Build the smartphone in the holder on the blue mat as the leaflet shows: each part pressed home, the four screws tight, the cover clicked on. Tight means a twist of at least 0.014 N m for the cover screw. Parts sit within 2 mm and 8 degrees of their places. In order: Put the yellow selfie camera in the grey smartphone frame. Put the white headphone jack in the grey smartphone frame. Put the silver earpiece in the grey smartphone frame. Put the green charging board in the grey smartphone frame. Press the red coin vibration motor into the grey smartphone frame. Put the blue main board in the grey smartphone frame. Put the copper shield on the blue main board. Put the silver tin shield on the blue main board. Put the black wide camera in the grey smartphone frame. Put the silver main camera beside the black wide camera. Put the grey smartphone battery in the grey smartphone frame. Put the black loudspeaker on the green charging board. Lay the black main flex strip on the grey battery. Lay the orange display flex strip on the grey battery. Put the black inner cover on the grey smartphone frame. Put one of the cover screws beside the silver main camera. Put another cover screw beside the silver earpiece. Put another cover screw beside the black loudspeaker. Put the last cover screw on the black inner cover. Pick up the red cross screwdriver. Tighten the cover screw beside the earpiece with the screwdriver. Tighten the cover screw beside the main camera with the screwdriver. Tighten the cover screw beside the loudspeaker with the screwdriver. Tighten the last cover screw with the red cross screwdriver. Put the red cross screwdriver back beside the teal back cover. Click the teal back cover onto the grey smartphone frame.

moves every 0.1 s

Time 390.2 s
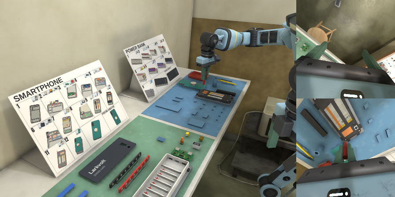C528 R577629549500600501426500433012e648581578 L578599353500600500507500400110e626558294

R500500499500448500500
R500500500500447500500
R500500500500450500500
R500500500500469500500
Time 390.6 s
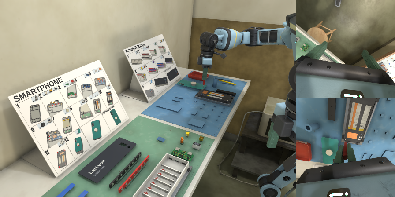C528 R577630548500600500494500400012e648580578 L578599353500600500507500400110e626558294

R500500500500489500500
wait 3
R500501501
hold
R500501500500503500500
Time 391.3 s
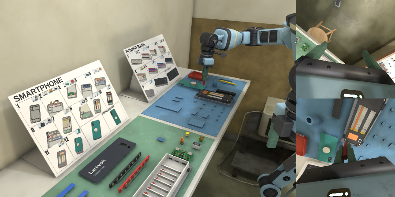C528 R577630549500600500504500400012e648579578 L578599353500600500507500400110e626558294

R500501500500520500500
R500501500500539500500
R500501500500547500500e500500501
R501502500500549500500
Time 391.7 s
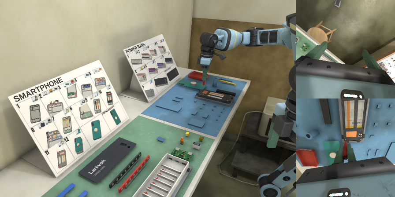C528 R577630549500600501457500410012e648580578 L578599353500600500507500400110e626558294

R500501500500549500500
R500501500500549500500
R499501499500549500500
R499501499500549500500
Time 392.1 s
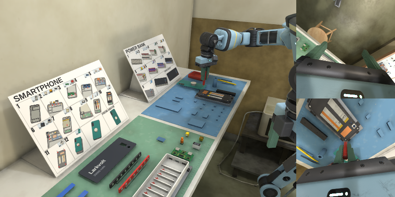C528 R577630549500600501407500463012e647581578 L578599353500600500507500400110e626558294

R499501500500549500500
R500501500500549501500
R500501500500549501500
R500501500500549500500
